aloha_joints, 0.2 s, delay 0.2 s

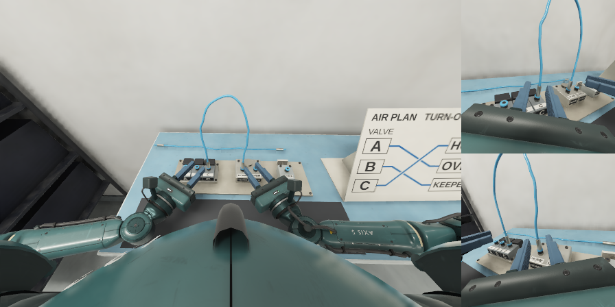R joints 36 51 -92 131 -58 -57 -83, 393 -69 107, 88 47 -4, 47 -88 4, 30. L joints 28 60 -81 132 118 46 100, 397 108 107, 87 -50 -5, -50 -86 -8, 30. Torso joints 421. Base. Head 0 48. Camera 108 0 497, 67 0 -74, 0 -100 0
[0.489, 1.054, -1.417, 2.309, 2.066, 0.809, 1.741, 0.28, 0.628, 0.893, -1.599, 2.295, -1.009, -1.002, -1.455, 0.28, 0.421, 0.000, 0.000, 0.000, 0.001, 0.838]

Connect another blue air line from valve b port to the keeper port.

[0.585, 1.220, -1.389, 2.328, 2.008, 0.583, 1.734, 0.28, 0.730, 1.059, -1.594, 2.330, -1.059, -0.763, -1.412, 0.28, 0.421, 0.000, 0.000, 0.000, 0.002, 0.838]
